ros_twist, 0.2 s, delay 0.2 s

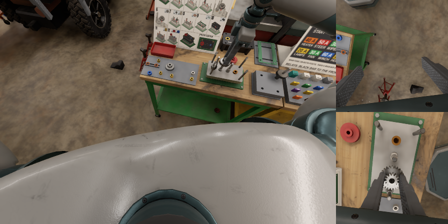R 504 -383 115, 0 0 -100, -91 41 0, 31. L 657 267 294, 0 0 -100, 0 100 0, 128. Head -10 69. Camera 111 -11 548, 35 -6 -93, -17 -98 0

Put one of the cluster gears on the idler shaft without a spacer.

right_twist: {linear: {x: 0.000, y: 0.000, z: -0.028}, angular: {x: 0.00, y: 0.00, z: 0.00}}
right_gripper: {position: 0.000}
left_twist: {linear: {x: 0.000, y: 0.000, z: 0.000}, angular: {x: 0.00, y: 0.00, z: 0.00}}
left_gripper: {position: 0.128}
head: {pan: 0.00, tilt: 0.00}
